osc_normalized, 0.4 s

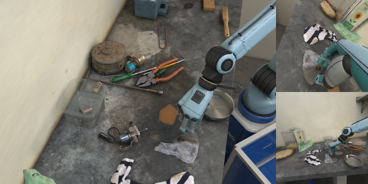R 176 498 931, 0 0 -100, -34 94 0, 32, tips 18 30 148, 28 80 150, 8 81 149, -12 48 79, -25 47 71. Camera -247 953 1826, 57 -30 -77, -48 -88 -1

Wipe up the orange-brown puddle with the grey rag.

[0.002, -0.005, -0.121, 0.000, 0.000, 0.000, 0.43, 0.000, 0.000, 0.000, 0.000, 0.000, 0.000, 0.000, 0.000, 0.000, 0.000, 0.000, 0.000, 0.000, 0.000, 0.000]
